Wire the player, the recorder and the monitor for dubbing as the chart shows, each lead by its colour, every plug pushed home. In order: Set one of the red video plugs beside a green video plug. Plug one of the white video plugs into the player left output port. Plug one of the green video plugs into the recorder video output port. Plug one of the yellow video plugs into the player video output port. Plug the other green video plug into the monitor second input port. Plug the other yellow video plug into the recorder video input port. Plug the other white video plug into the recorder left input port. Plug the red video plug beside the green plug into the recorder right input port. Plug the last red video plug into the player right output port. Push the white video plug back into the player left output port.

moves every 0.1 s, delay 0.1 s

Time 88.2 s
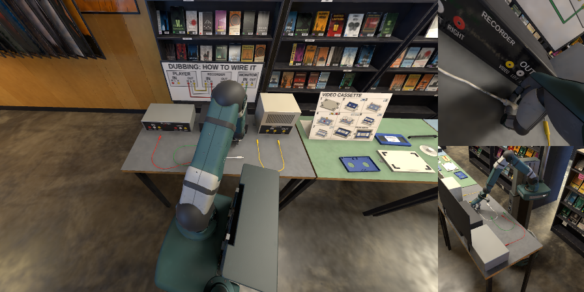C551 R534692412507600499530499595002t517533607i519557609m506544574e508564342 E425552

Rt500503498i500497498m500500497
Rt501504499
Ri501497499m500500497
Ri501496498m500500497
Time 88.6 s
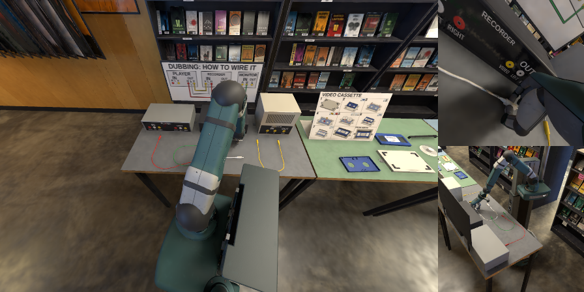C551 R534692412507600499530499595002t517533606i519557608m506544572e508564342 E425552

Rt500503499m500500497
R499498499t500504498i501495497m500500497
R499493499499499500500i501494497m500500497
R500488499t500505498m500500497
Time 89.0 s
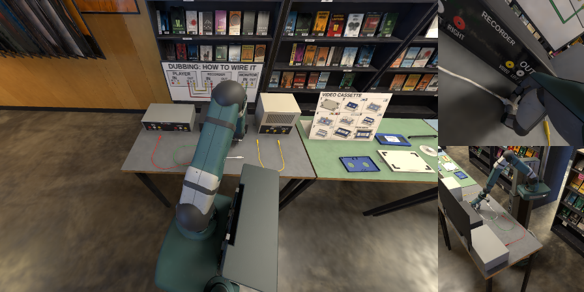C551 R534692412507600499530499595001t518534606i519556608m506544568e508564342 E425552

R500487500498499500500m500500497
R500488500497498499500
R500491500497496499500m500501498
R499494499497496498500
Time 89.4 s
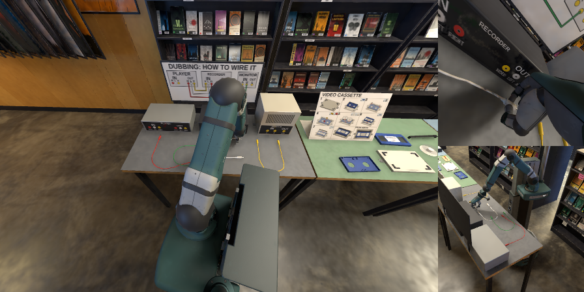C551 R534687412507600497528501596001t518534606i519556608m506544565e507561340 E425552

R499495499496495498500
R498496499496495498500
R498496499496494498500
R498496499496494497500
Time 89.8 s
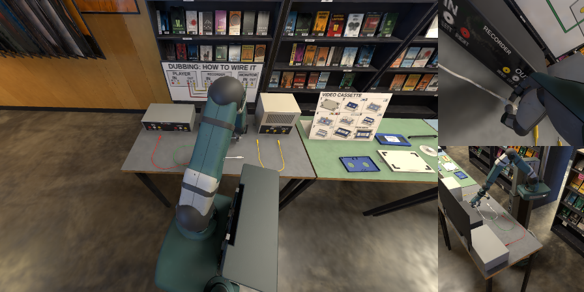C551 R533685411510599492521506598001t518534606i519556608m506545563e506559339 E425552

R499496499496494497500
R498497499496494498500
R498497499496493498500
R498497499496492497500
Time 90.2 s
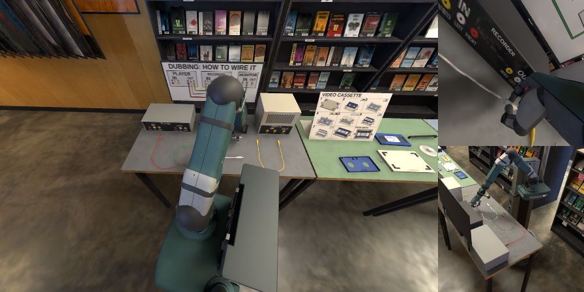C551 R533683411515598488513510599001t518534606i519556608m506545563e505558338 E425552

R498496499495492497500
R498496499495492498500
R497496499495492498500
R497497499495492497500
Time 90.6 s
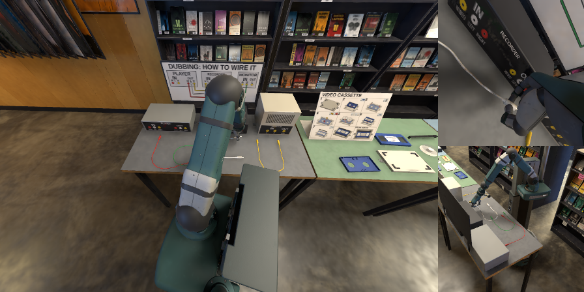C551 R532682410520597483503517599001t518534606i519556608m506545563e505558338 E425552

R497497499495491497500
R497498499495490497500
R497498499495490497500
R497498498495490497500
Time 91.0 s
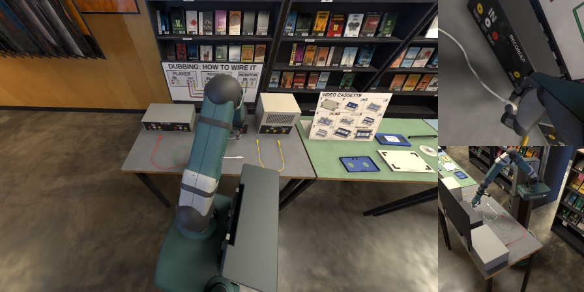C551 R531681410526594480491523597001t518534606i519556608m506545563e504558338 E425552

R496497498494490497500
R495497499494489498500
R495497500494489498500
R495497501494488498500
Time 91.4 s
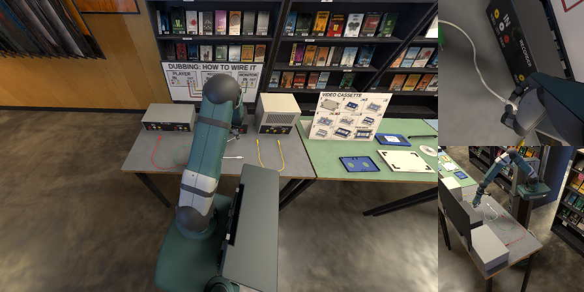C551 R530680409533592477477531592001t518534606i519556608m506545563e503558338 E425552

R494497501494488498500
R494497501494487498500
R493498502495487498500
R491498502495487498500
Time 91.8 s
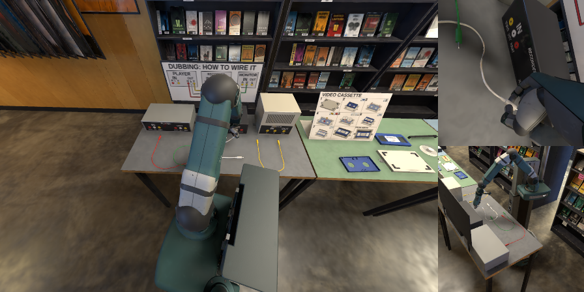C551 R528678409540588476463540584001t518534606i519556608m506545563e502558339 E425552

R490498502494486498500
R490497502494486498500
R490498502494486499500
R490497503494486499500
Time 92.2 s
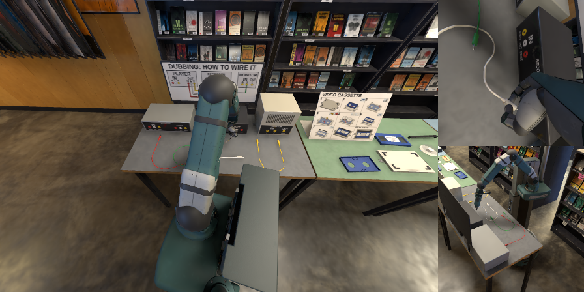C551 R525677410547585478449547572001t518534606i519556608m506545563e500559340 E425552

R489498503494485499500
R488498503495485499500
R486498502495485499500
R485498503495486499500
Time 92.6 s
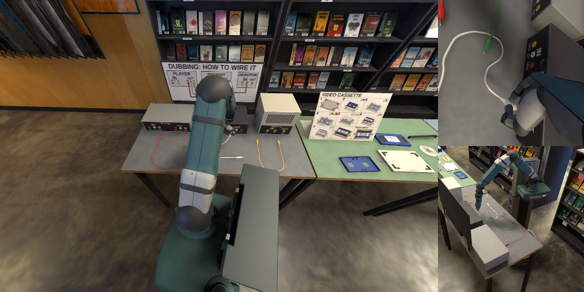C551 R521676411553583481437554556001t518534606i519556608m506545563e498560342 E425552

R484498503494486500500
R482498504494485500500
R480497504495485500500
R476498504495486500500
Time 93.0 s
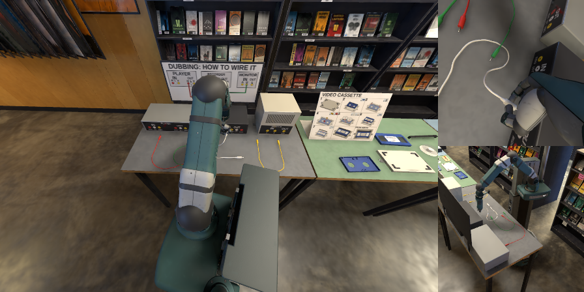C551 R515676412557581486428557540001t518534606i519556608m506545563e495561344 E425552

R471499504496489500500
R467501504496491500500
R466502504497492500500
R467502504497493500500
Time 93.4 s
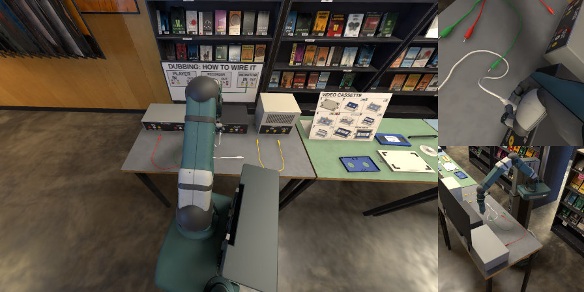C551 R503675415559580491422559521001t518534606i519556608m506545563e489563346 E425552

R468503504498494500500
R469502504498494500500
R470501504499494500500
R471502503499493500500
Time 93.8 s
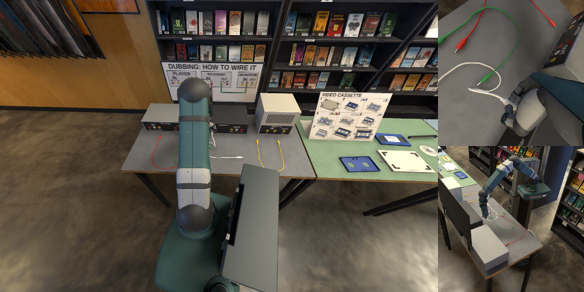C551 R491676416560580494421560512001t518534606i519556608m506545563e483565348 E425552

R471503503499494500500
R471503503499494500500
R472504503499494500500
R474504502499494500500
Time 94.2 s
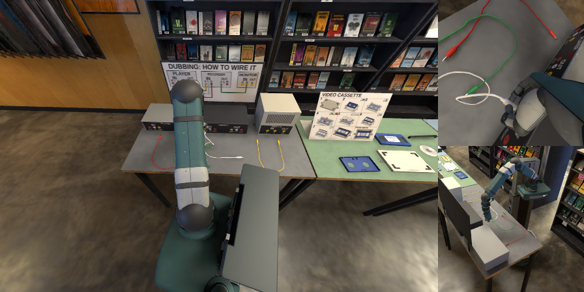C551 R478677418560580499420560503001t518534606i519556608m506545563e477567349 E425552

R475503502500495500500
R475502502500496500500
R476502501500496500500t501504499i501494496m500500499
R477502500500496500500
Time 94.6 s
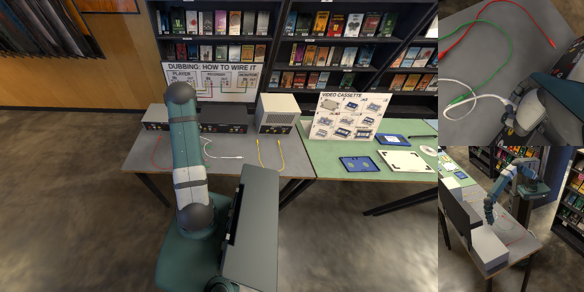C551 R469678419560580502420560497001t518534606i519556608m506545563e472569350 E425552

R478502500
R480503500
R481504501
R481503501
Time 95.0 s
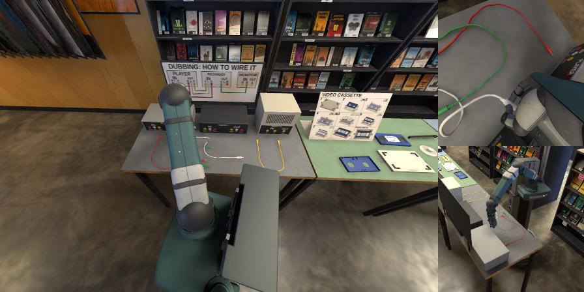C551 R459679419560580505420560494001t518534606i519556608m506545563e467571351 E425552

R481502501500501500500
R482501500500502500500
R483502501
R484502501500502500500
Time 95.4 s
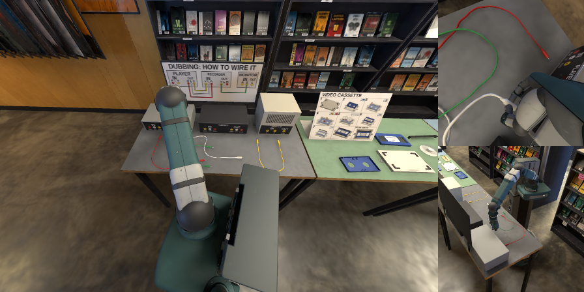C551 R451680420560580503420560495001t518534606i519556608m506545563e463573351 E425552

R485502501500503500500
R486502501500503500500
R486502501500503500500
R486503501501503500500
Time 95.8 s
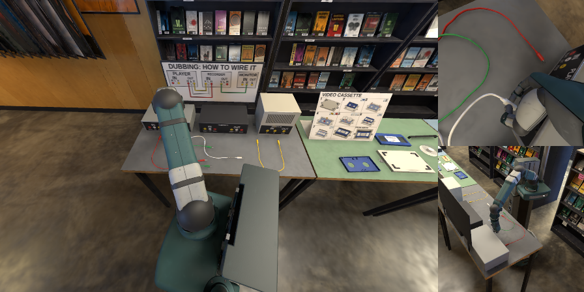C551 R445681420560580502420560497001t519534606i519556608m506545563e460576352 E425552

R486503500501503500500
R486502500500503500500
R486502500500503500500
R489502500
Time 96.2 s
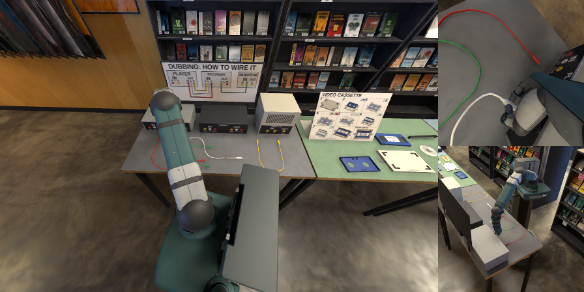C551 R438682420560580499420560501001t519534607i519556608m506545563e457578352 E425552

R494501500500501500500
hold
hold
hold
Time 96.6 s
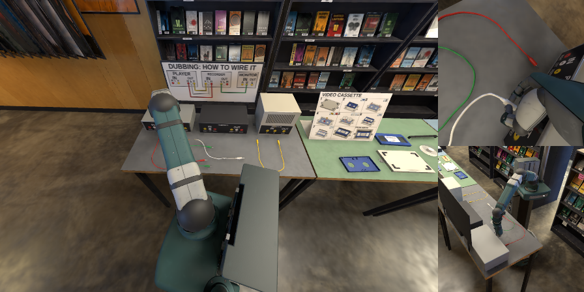C551 R436683420560580498420560503001t519534607i519556608m506545563e456580353 E425552

hold
R500500501501500501500
R500500503502499501500
R501501505503499501500
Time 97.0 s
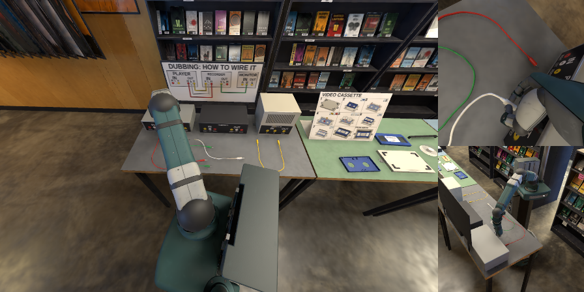C551 R435683420560580498420560503001t519534607i519556608m506545563e456580353 E425552

R502501506504498502500
R502502506505498502500
R502502507506497502500
R502502506506497502500
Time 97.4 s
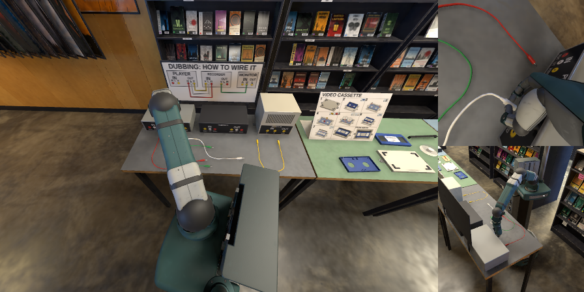C551 R436683423558581504419558504001t519534607i519556608m506545563e456578352 E425552

R501502505505498502500
R501502504504498501500
R501501504503499501500
hold
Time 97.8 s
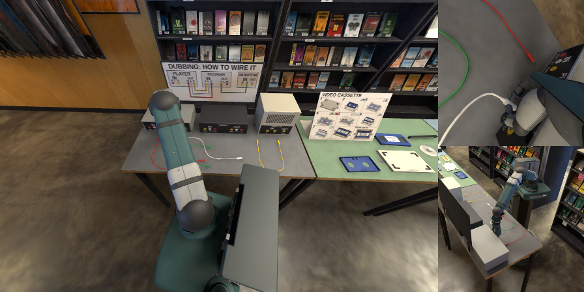C551 R436684425556582511417556505001t519534607i519556608m506545563e457577352 E425552

hold
hold
R500500500
R500500501
R500500502
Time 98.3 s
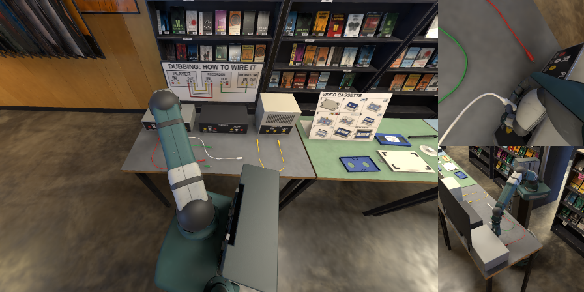C551 R437684426556582513417556506001t519534607i519556608m506545563e458577352 E425552

R500500502
R500499502
R500499502t499504498
hold
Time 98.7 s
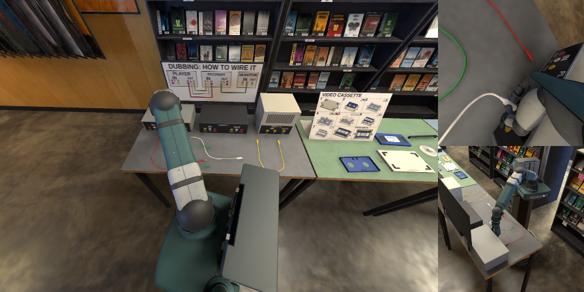C551 R437684427556582513417556506001t519534607i519556608m506545563e458577352 E425552

hold
R500501500
hold
R500501501
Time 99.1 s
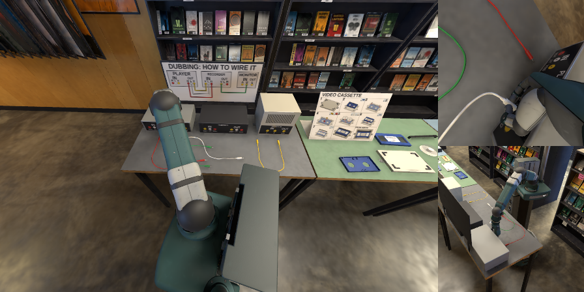C551 R437684427556582513417556506001t519534606i519556608m506545563e458578352 E425552

R500501501
hold
R500500502
hold
